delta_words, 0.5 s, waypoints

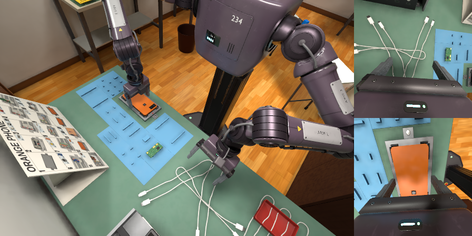R -146 686 561, 0 100 0, 68 0 74, 97. L 122 594 195, -38 91 -18, -70 -15 70, 110. Base. Camera 719, 5 83 55, 100 -6 0

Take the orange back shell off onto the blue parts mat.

R near 2 tipaway 0 close 8 L right 0 tipaway 0 B500500500
